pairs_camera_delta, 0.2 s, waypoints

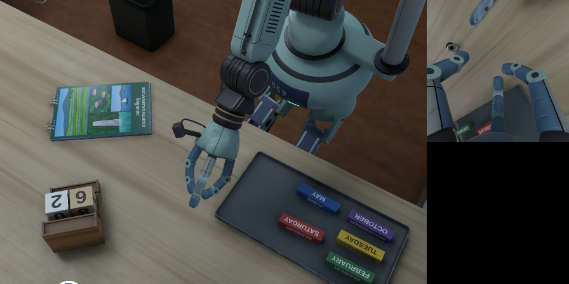R -28 99 936, -35 90 26, 13 -22 97, 42, tips 0 -56 147, 13 8 147, -13 8 147. Base. Camera 967, 0 -58 -82

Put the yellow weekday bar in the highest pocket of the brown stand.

position x=+55 y=+8 z=-2 rotation rx=-5.3 ry=+4.2 rz=+2.0 grip=-1 thumb thumb_x=+0 thumb_y=-1 thumb_z=+0 index index_x=+0 index_y=+0 index_z=+0 middle middle_x=+0 middle_y=+0 middle_z=+0 | base forward=+0 left=+0 turn_left=+0.0
